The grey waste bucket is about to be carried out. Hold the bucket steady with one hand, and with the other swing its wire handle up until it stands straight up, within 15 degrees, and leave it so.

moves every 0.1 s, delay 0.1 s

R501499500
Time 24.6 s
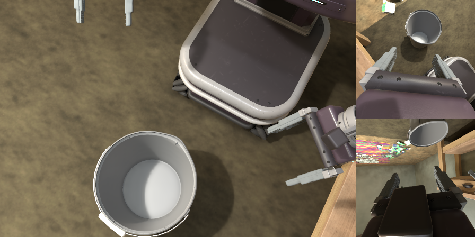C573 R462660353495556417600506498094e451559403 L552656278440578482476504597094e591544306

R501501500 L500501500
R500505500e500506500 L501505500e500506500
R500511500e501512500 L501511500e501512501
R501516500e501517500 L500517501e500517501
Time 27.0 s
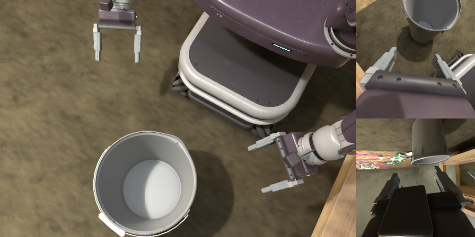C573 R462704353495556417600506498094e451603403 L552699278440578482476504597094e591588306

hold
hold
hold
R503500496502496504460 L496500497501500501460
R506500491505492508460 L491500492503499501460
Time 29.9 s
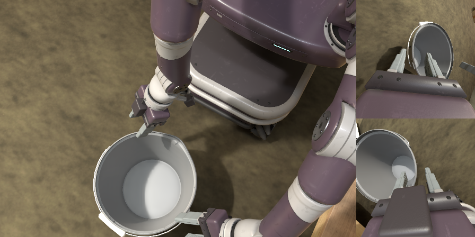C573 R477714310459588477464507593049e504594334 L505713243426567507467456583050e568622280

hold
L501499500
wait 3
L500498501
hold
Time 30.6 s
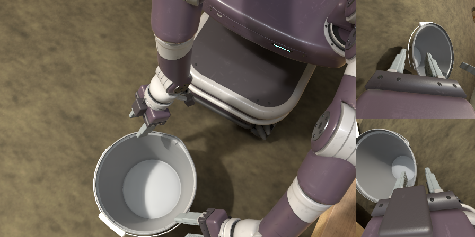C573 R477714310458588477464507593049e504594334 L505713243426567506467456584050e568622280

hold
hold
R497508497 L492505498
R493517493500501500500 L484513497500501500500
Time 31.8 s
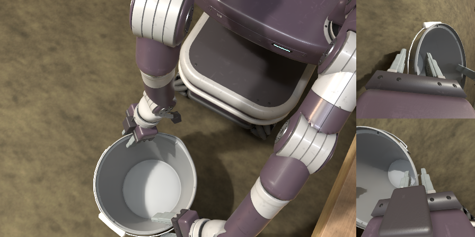C573 R469732304458588478465506593029e496612328 L490729244426567508469456584050e560645283

L500499500
R500499500499499500478
hold
R500499500500500500500
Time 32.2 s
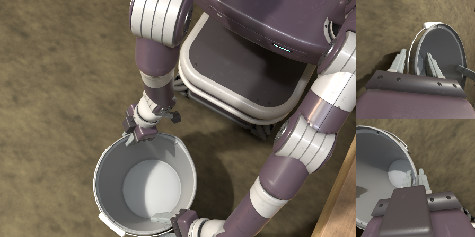C573 R469732304459588477464507593013e496612329 L489729244426567507468456584050e560645283

hold
hold
hold
L500498501
L500495502
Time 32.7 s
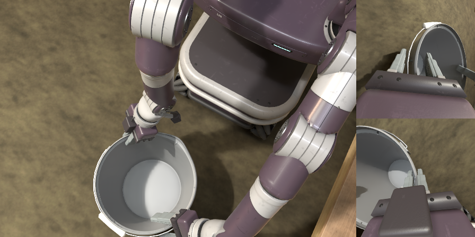C573 R469732304459588477464507593013e496612328 L489729244426567507468456584050e560645283

L500489502
L500483501
L500478500
L500476501499501500500
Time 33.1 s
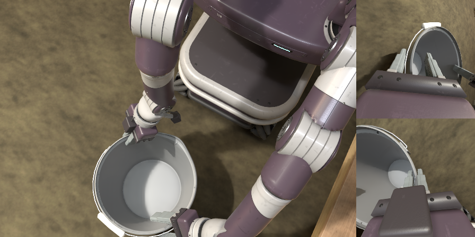C573 R469732304459588477464507593013e496612328 L489721244426567507468456584050e559637283

L502482504497503500500
L503490506494506499500
L505494507491508498500
L506494509489510497500
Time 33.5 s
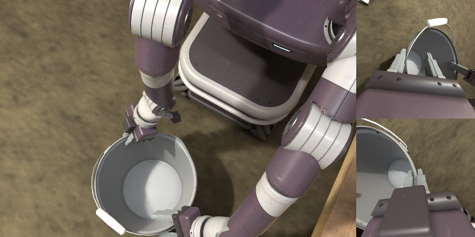C573 R469733304459588477464507593013e496612328 L491717245427568506474465590050e559629284

L507495510489510496500
L508496510489510495500
L508497509489510494500
L509497508489510493500
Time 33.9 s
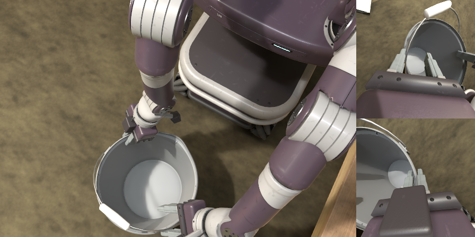C573 R469733304459588477464507593013e496612328 L494716249433574503487484598050e559622286

L510497508489511493500
L510498508490511493500
L509499508490511493500
L509499507490512493500
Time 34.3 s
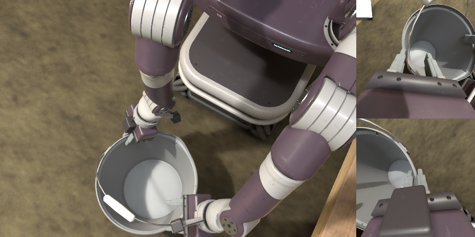C573 R469733304459588477464507593013e496612328 L498715252441581500502502600051e558616289

L508499506491512493500
L507499505491512494477
L507498505491512495500
L506499505492512496468
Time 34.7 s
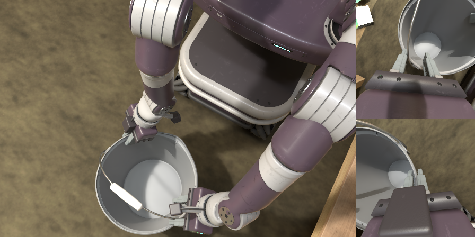C573 R469732304459588477464507593013e496612328 L502714253448586497521515597028e558612291

L504500504494509497500
L502503504497506497500
L501502502
L500500500499501500500
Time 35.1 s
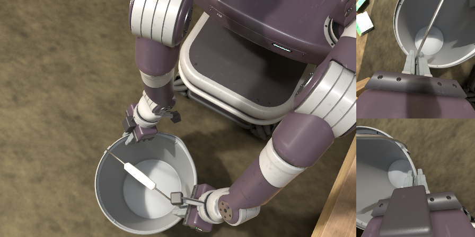C573 R469732305459588477464507593013e496612328 L503714255451587497530520593011e558611291

hold
hold
L500499500500500500539
hold
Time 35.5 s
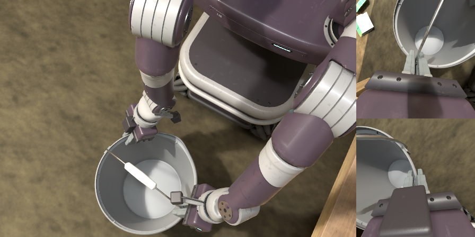C573 R469732304459588478464507593013e496612328 L503714254451587497531521593025e558611292

hold
hold
R500499500500500500533 L501497501
L505490501
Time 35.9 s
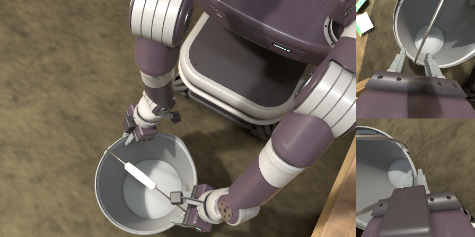C573 R469732304459588478464507593030e496612328 L503714254451587497531521593050e558610292

L510482501
L515471501
R501498501 L518462502
R504491503 L518458502
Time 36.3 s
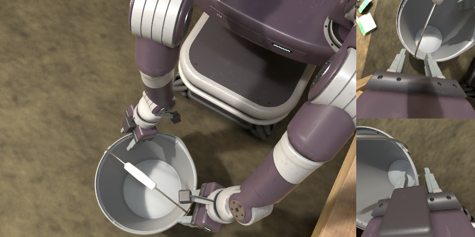C573 R469732304459588478464507593046e496612328 L509702255451587496530521593050e563599294

R508481505 L517458502
R513470507 L513465502
R516462509 L509474501
R515459509 L505486501
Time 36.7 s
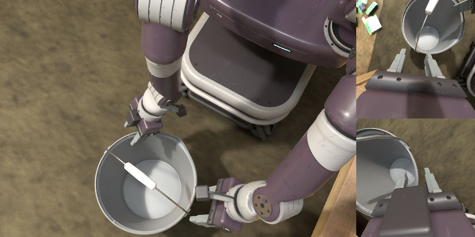C573 R474720307459588477464507593046e501600332 L515687255451587496531521593050e569587298

R514459509
R511466507
R507475504
R503487502
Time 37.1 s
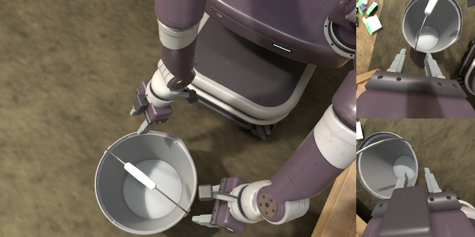C573 R479705310459588477464507593046e506586338 L516686255451587497531521593050e569587298

R501495501
hold
hold
hold
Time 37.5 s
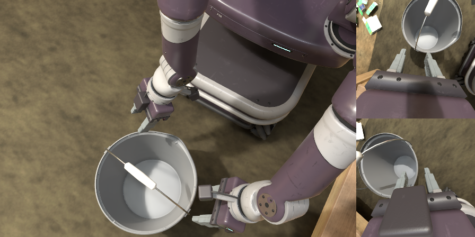C573 R479704310459588477464507593046e506585339 L516686255451587497531521593050e569587298

hold
hold
hold
hold
